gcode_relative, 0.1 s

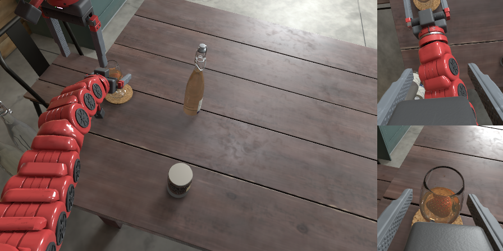R 820 38 87, 83 12 -54, 15 -99 0, 80. L 667 3 309, 0 0 -100, 0 -100 0, 80. Camera 311 -308 713, 54 8 -84, 28 -96 9

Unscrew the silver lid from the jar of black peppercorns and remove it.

T1 G91 G1 X-3.9 Y-0.4 Z2.4
